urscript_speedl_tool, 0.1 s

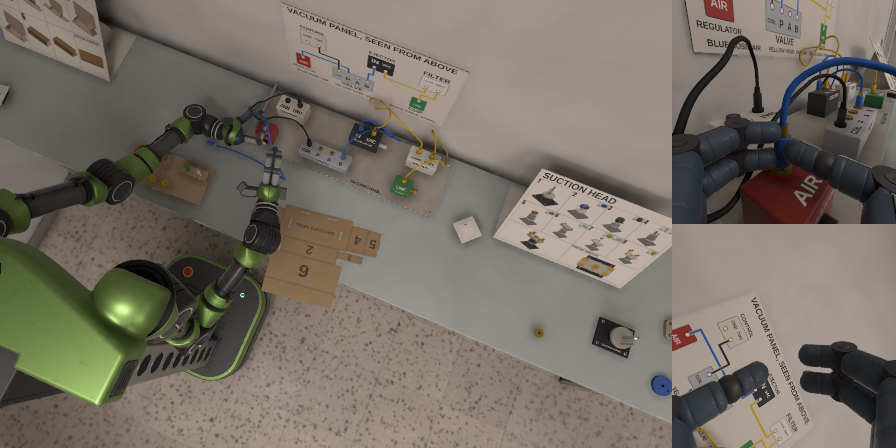R -154 1114 460, 18 -52 84, 9 -84 -54, 22, tips 0 -20 129, 12 19 130, -12 19 130. L -213 1362 651, 97 -3 26, 26 7 -96, 3, tips 0 8 125, 12 -11 130, -12 -12 130. Base. Camera 1438, 0 97 23, 100 0 0

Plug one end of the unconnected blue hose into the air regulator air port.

speedl(in_tool([0.000, 0.000, 0.000, 0.00, 0.00, 0.00]), a=5) # right
rq_move(210) # right
set_thumb([0.000, 0.000, 0.000]) # right
set_index([0.000, 0.000, 0.000]) # right
set_middle([0.000, 0.000, 0.000]) # right
speedl(in_tool([-0.030, 0.002, -0.003, 0.00, 0.00, 0.00]), a=5) # left
rq_move(255) # left
set_thumb([0.000, 0.000, 0.000]) # left
set_index([0.000, 0.000, 0.000]) # left
set_middle([0.000, 0.000, 0.000]) # left
set_base([0.000, 0.000, 0.00])
